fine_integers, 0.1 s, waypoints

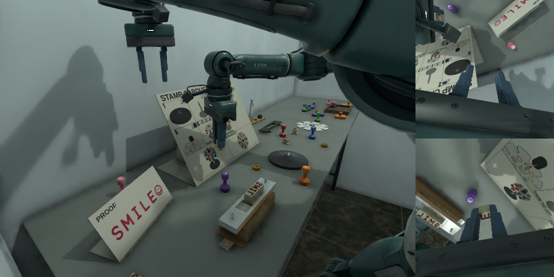R 442 135 141, 0 0 -100, 95 -30 0, 19. L 552 260 320, 0 0 -100, 33 94 0, 40. Base. Camera 24 509 374, 73 -58 -37, -63 -78 -2
44185,13534,14113,-25316,-18569,40,1894,55189,26048,31990,-5236,-30954,-7,3995,0,0,0

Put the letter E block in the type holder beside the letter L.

44109,13473,14172,-25322,-18567,23,794,55063,25960,31984,-5239,-30962,-23,3995,-309,-631,261
